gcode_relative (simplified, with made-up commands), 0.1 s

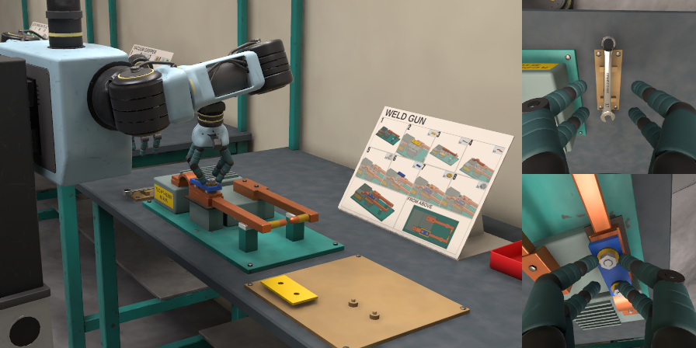R 437 95 129, 7 15 -99, -92 39 0, 21, tips 18 -19 131, 19 19 131, -19 19 131, -19 -19 131. L 449 425 130, 3 3 -100, 11 99 3, 49, tips 19 33 131, 19 -32 131, -19 -32 131, -19 33 131. Base. Camera -524 -1290 611, 60 75 -27, 78 -63 1

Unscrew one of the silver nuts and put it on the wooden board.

T1 G91 G1 X2.0 Y-3.3 Z0.2 A0.2 B0.1 C-12.8 S14.2
T1 M100 (thumb) 0.0 2.0 0.0
T1 M100 (index) 0.0 -2.0 0.0
T1 M100 (middle) 0.0 -2.0 0.0
T1 M100 (ring) 0.0 2.1 0.0
T2 G91 G1 X0.0 Y0.0 Z0.0 A0.0 B0.0 C0.0 S49.4
